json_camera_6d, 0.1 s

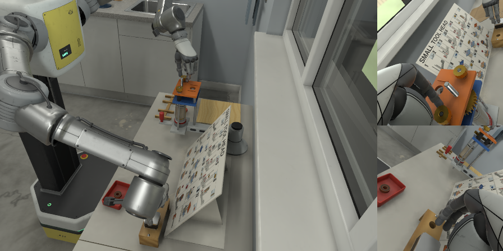R -107 252 800, -6 79 61, 18 -60 78, 58, tips 13 14 134, 25 88 136, 7 88 135, -11 43 72. L -20 -205 1123, -7 78 62, -61 -52 60, 19, tips 15 -26 134, 17 -75 136, 7 -47 80, -11 -44 71. Base. Camera 816, 5 -79 -61
{"right": {"position": [-0.107, 0.252, 0.800], "rotation": [-0.983, -0.152, 0.104, 0.175, -0.598, 0.782], "gripper": 0.058, "thumb": [0.013, 0.014, 0.134], "index": [0.025, 0.088, 0.136], "middle": [0.007, 0.088, 0.135], "ring": [-0.011, 0.043, 0.072]}, "left": {"position": [-0.020, -0.205, 1.123], "rotation": [-0.792, 0.336, -0.510, -0.607, -0.523, 0.599], "gripper": 0.019, "thumb": [0.015, -0.026, 0.134], "index": [0.017, -0.075, 0.136], "middle": [0.007, -0.047, 0.080], "ring": [-0.011, -0.044, 0.071]}, "base": [0.000, 0.000, 0.000]}

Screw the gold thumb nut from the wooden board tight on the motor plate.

{"right": {"position": [-0.108, 0.253, 0.800], "rotation": [-0.983, -0.152, 0.104, 0.176, -0.599, 0.782], "gripper": 0.058, "thumb": [0.012, 0.014, 0.134], "index": [0.025, 0.088, 0.135], "middle": [0.007, 0.088, 0.135], "ring": [-0.011, 0.043, 0.071]}, "left": {"position": [-0.021, -0.204, 1.121], "rotation": [-0.407, 0.543, -0.735, -0.912, -0.291, 0.289], "gripper": 0.019, "thumb": [0.014, -0.026, 0.135], "index": [0.016, -0.075, 0.136], "middle": [0.007, -0.047, 0.080], "ring": [-0.011, -0.044, 0.071]}, "base": [0.000, 0.000, 0.000]}
